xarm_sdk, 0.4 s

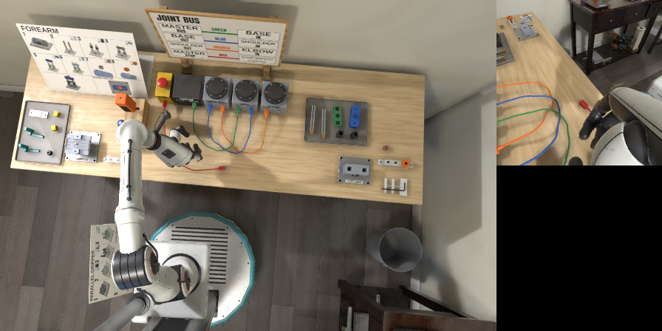R 592 -31 904, 51 -19 -84, -73 -62 -30, 17, tips 24 40 154, 24 94 156, 9 62 105, -14 57 94, -30 56 84. Base. Camera 322 -262 2205, 14 1 -99, 5 -100 0
arm.set_servo_cartesian([591.7, -31.5, 904.3, -160.3, -26.7, -58.9])
arm.set_gripper_position(104)
arm.move_thumb(24.5, 39.6, 154.2)
arm.move_index(24.5, 93.7, 156.2)
arm.move_middle(9.2, 61.5, 105.0)
arm.move_ring(-14.1, 57.0, 93.7)
arm.move_little(-30.5, 55.5, 84.4)
base.move(0.0, 0.0, 0.0)

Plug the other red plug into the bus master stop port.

arm.set_servo_cartesian([521.2, -82.8, 863.0, -173.3, -29.6, -72.7])
arm.move_index(24.3, 93.2, 156.1)
arm.move_middle(9.2, 61.6, 104.9)
arm.move_ring(-14.1, 57.5, 93.2)
arm.move_little(-30.4, 55.1, 84.7)
base.move(-0.1, 0.0, 0.0)
